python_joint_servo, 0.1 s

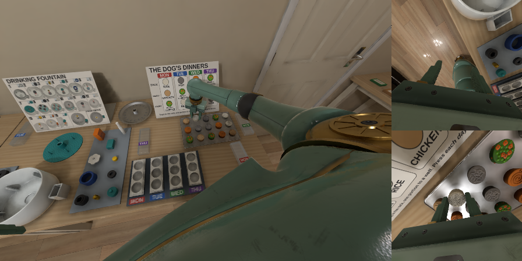R joints 55 30 -56 52 86 -96 96, 546 -331 53, 0 0 -100, -79 -61 0, 39. L joints 103 81 -125 112 -121 79 -146, 349 432 160, 0 0 -100, 40 -91 0, 69. Torso joints 459. Base. Camera 94 -40 637, 50 -32 -80, -54 -84 0
right.servo_j([0.954, 0.529, -0.973, 0.906, 1.503, -1.668, 1.677])
right.gripper.move(0.039)
left.servo_j([1.799, 1.420, -2.179, 1.956, -2.104, 1.373, -2.557])
left.gripper.move(0.069)
torso.move(0.459)
base.move(0.000, 0.000, 0.000)

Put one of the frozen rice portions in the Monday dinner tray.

right.servo_j([0.959, 0.557, -1.017, 1.087, 1.558, -1.756, 1.813])
right.gripper.move(0.035)
left.servo_j([1.799, 1.420, -2.179, 1.955, -2.104, 1.373, -2.558])
